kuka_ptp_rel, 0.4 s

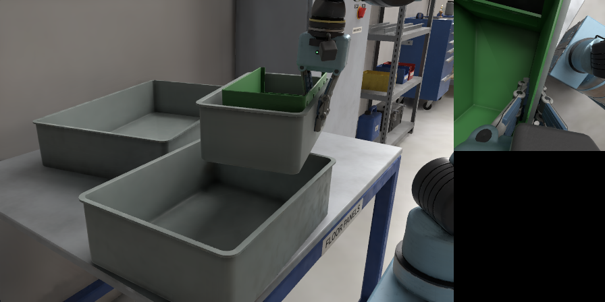R joints -41 -28 91 -2 88 116, 502 199 222, 5 0 -100, -97 -26 -4, 8. Camera 185 920 448, 55 -75 -36, -81 -59 0

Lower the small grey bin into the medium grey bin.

PTP_REL {A1 -11.04, A2 8.80, A3 3.94, A4 -0.99, A5 0.74, A6 18.26}
GRIP(0.1)
